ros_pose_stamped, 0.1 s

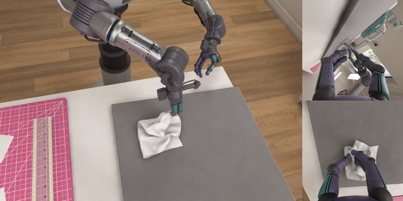R 455 -305 923, 15 1 -99, 76 -64 11, 0, tips 0 -6 97, 8 2 98, -8 4 98. L 466 -133 921, 23 -93 -29, 74 -3 67, 18, tips 0 15 96, 8 -14 97, -8 -14 97. Camera 583 -679 1510, -28 51 -82, 85 52 3
right_pose: {position: {x: 0.4554, y: -0.3048, z: 0.9231}, orientation: {x: 0.902, y: 0.425, z: 0.071, w: 0.026}}
right_gripper: {position: 0.0000}
right_thumb: {thumb_x: 0.0000, thumb_y: -0.0058, thumb_z: 0.0973}
right_index: {index_x: 0.0076, index_y: 0.0025, index_z: 0.0978}
right_middle: {middle_x: -0.0076, middle_y: 0.0042, middle_z: 0.0982}
left_pose: {position: {x: 0.4659, y: -0.1328, z: 0.9209}, orientation: {x: 0.699, y: 0.397, z: -0.159, w: 0.573}}
left_gripper: {position: 0.0179}
left_thumb: {thumb_x: 0.0000, thumb_y: 0.0150, thumb_z: 0.0960}
left_index: {index_x: 0.0076, index_y: -0.0142, index_z: 0.0970}
left_middle: {middle_x: -0.0076, middle_y: -0.0142, middle_z: 0.0970}

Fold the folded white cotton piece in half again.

right_pose: {position: {x: 0.4551, y: -0.3042, z: 0.9235}, orientation: {x: 0.902, y: 0.425, z: 0.071, w: 0.027}}
right_thumb: {thumb_x: 0.0000, thumb_y: 0.0117, thumb_z: 0.0878}
right_index: {index_x: 0.0076, index_y: -0.0112, index_z: 0.0901}
right_middle: {middle_x: -0.0076, middle_y: -0.0099, middle_z: 0.0906}
left_pose: {position: {x: 0.4659, y: -0.1327, z: 0.9209}, orientation: {x: 0.699, y: 0.397, z: -0.159, w: 0.573}}
left_thumb: {thumb_x: 0.0000, thumb_y: 0.0145, thumb_z: 0.0966}
left_index: {index_x: 0.0076, index_y: -0.0139, index_z: 0.0971}
left_middle: {middle_x: -0.0076, middle_y: -0.0139, middle_z: 0.0971}
